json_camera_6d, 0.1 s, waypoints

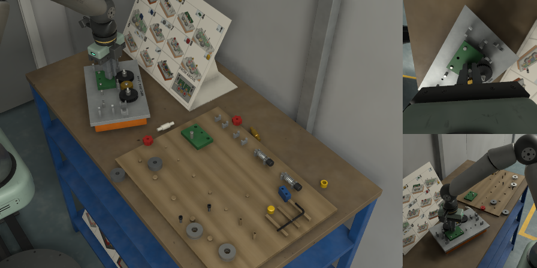R -276 -185 1548, -1 71 71, 56 -58 59, 9. Base. Camera 1040, 0 -71 -71
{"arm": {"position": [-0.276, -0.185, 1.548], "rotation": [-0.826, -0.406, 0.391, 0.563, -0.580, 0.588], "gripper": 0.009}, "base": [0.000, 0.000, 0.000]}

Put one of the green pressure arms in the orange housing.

{"arm": {"position": [-0.276, -0.185, 1.548], "rotation": [-0.822, -0.406, 0.401, 0.570, -0.574, 0.588], "gripper": 0.019}, "base": [0.000, 0.000, 0.000]}
